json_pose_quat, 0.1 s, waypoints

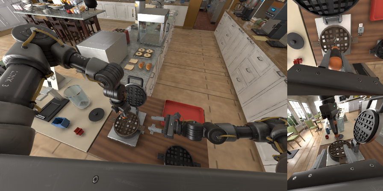R 342 -31 1097, 24 93 -28, 97 -25 0, 54. L 399 144 1091, 2 0 -100, -56 -83 -1, 29. Base. Camera 125 4 1611, 62 3 -78, 6 -100 0
{"right": {"position": [0.342, -0.031, 1.097], "rotation": [0.367, -0.634, -0.488, -0.475], "gripper": 0.054}, "left": {"position": [0.399, 0.144, 1.091], "rotation": [0.001, -0.956, 0.292, -0.011], "gripper": 0.029}, "base": [0.000, 0.000, 0.000]}

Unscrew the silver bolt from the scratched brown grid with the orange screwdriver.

{"right": {"position": [0.342, -0.032, 1.097]}, "left": {"position": [0.399, 0.144, 1.090], "rotation": [0.003, -0.991, 0.132, -0.010], "gripper": 0.000}, "base": [0.000, 0.000, 0.001]}
